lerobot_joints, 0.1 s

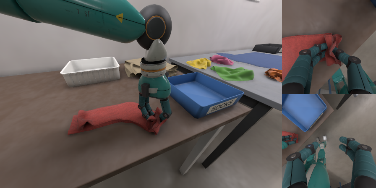R joints 114 86 -95 108 -68 86 -37, 415 -316 281, 0 1 -100, -20 -98 -1, 55, tips 0 -37 145, 12 35 147, -12 35 147. L joints 83 32 -84 94 -97 72 -42, 404 -1 21, -5 -9 -99, -51 -86 11, 7, tips 0 15 147, 12 -10 147, -12 -9 147. Torso joints 484. Base. Head 8 35. Camera 195 12 257, 81 11 -57, 14 -99 0
{"right_j1.pos": 113.7, "right_j2.pos": 86.4, "right_j3.pos": -95.1, "right_j4.pos": 108.1, "right_j5.pos": -68.3, "right_j6.pos": 86.1, "right_j7.pos": -36.6, "right_grip.pos": 43, "right_thumb_x.pos": 0.0, "right_thumb_y.pos": -36.9, "right_thumb_z.pos": 145.5, "right_index_x.pos": 11.5, "right_index_y.pos": 35.1, "right_index_z.pos": 147.0, "right_middle_x.pos": -11.5, "right_middle_y.pos": 35.0, "right_middle_z.pos": 147.1, "left_j1.pos": 82.7, "left_j2.pos": 31.7, "left_j3.pos": -83.9, "left_j4.pos": 93.6, "left_j5.pos": -96.9, "left_j6.pos": 71.6, "left_j7.pos": -41.9, "left_grip.pos": 6, "left_thumb_x.pos": 0.0, "left_thumb_y.pos": 14.9, "left_thumb_z.pos": 146.9, "left_index_x.pos": 11.5, "left_index_y.pos": -10.0, "left_index_z.pos": 147.2, "left_middle_x.pos": -11.5, "left_middle_y.pos": -9.2, "left_middle_z.pos": 147.4, "t1.pos": 483.9, "forward.pos": 0.0, "left.pos": 0.0, "turn_left.pos": 0.0, "pan.pos": 8.0, "tilt.pos": 35.0}

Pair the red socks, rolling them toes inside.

{"right_j1.pos": 113.8, "right_j2.pos": 86.5, "right_j3.pos": -95.1, "right_j4.pos": 108.1, "right_j5.pos": -68.3, "right_j6.pos": 86.2, "right_j7.pos": -36.6, "right_grip.pos": 44, "right_thumb_x.pos": 0.0, "right_thumb_y.pos": -36.8, "right_thumb_z.pos": 145.5, "right_index_x.pos": 11.5, "right_index_y.pos": 35.2, "right_index_z.pos": 147.0, "right_middle_x.pos": -11.5, "right_middle_y.pos": 34.8, "right_middle_z.pos": 147.2, "left_j1.pos": 80.5, "left_j2.pos": 34.3, "left_j3.pos": -81.3, "left_j4.pos": 93.8, "left_j5.pos": -93.5, "left_j6.pos": 69.3, "left_j7.pos": -45.7, "left_grip.pos": 0, "left_thumb_x.pos": 0.0, "left_thumb_y.pos": 11.9, "left_thumb_z.pos": 145.5, "left_index_x.pos": 11.5, "left_index_y.pos": -4.0, "left_index_z.pos": 146.2, "left_middle_x.pos": -11.5, "left_middle_y.pos": -2.2, "left_middle_z.pos": 146.4, "t1.pos": 483.7, "forward.pos": 0.0, "left.pos": -0.1, "turn_left.pos": 0.0, "pan.pos": 7.9, "tilt.pos": 35.0}
